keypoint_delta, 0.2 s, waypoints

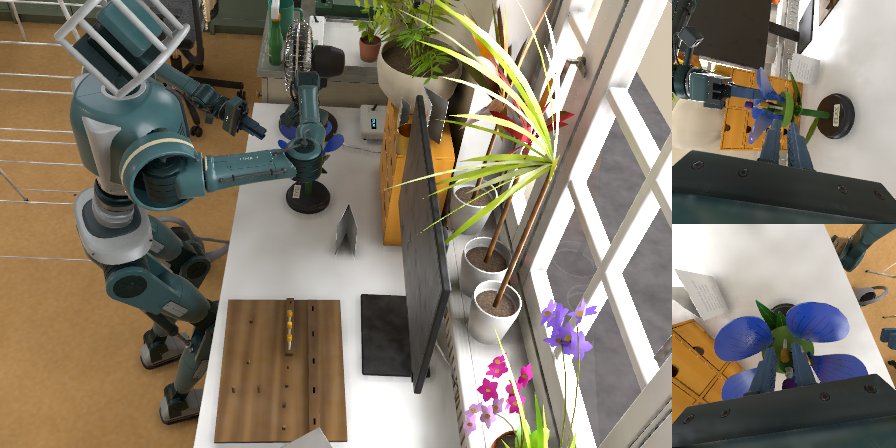R -23 1144 1434, 0 100 1, -92 0 38, 22. L -158 1165 1511, 84 24 -48, -21 97 12, 11. Base. Camera 2111, 4 71 70, 100 -6 0

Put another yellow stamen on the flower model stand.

R501483499 B500500500
